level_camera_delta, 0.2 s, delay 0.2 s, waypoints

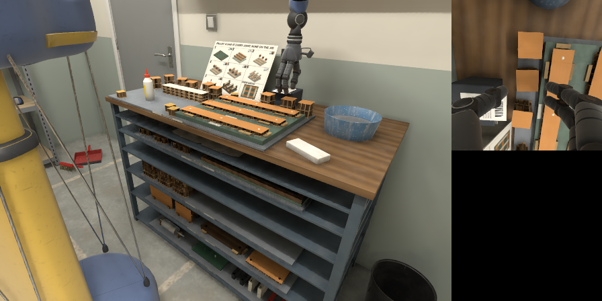R 277 265 1118, -1 100 0, -62 -1 -78, 72, tips 0 -48 177, 15 46 178, -15 46 178. Base. Camera 1267, 0 46 89, 100 -1 0

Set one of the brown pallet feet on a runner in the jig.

R504517496500499501498t500501500i500500500m500500500 B500500500
